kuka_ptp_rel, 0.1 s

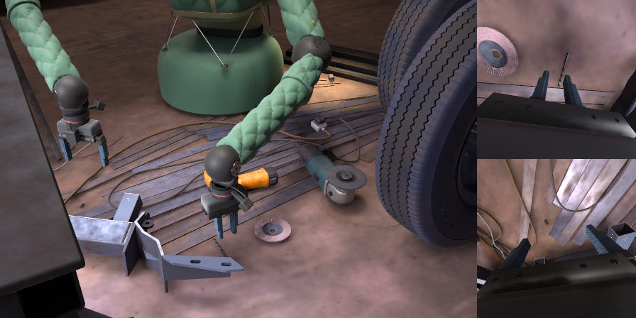R joints 83 24 -109 76 -92 67 -127, 882 -88 168, 0 0 -100, 0 100 0, 110. L joints 53 28 -56 53 56 -81 -118, 955 355 63, 0 0 -100, 70 -71 0, 28. Torso joints 105. Camera 1886 719 909, -80 -28 -53, -31 95 -3

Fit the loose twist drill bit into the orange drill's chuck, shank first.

L: PTP_REL {A1 -0.03, A2 -0.45, A3 -0.10, A4 -0.54, A5 -0.16, A6 0.27, A7 -0.01}
